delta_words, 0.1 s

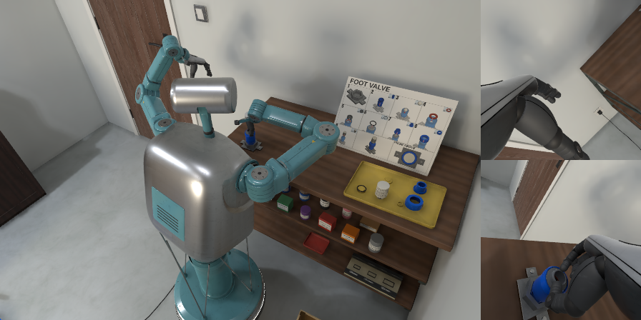R -46 915 1194, -8 100 5, -12 -6 99, 11, tips 17 28 107, 18 64 108, 6 44 67. L -256 737 1388, 0 100 0, -66 0 -75, 96, tips 15 12 123, 21 -106 124, 4 -106 125. Base. Camera 999, -7 67 74, 100 10 0

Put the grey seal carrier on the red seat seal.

R down 2 tipaway 0 close 3t500502499i501496498m500500501 L right 0 B500500500
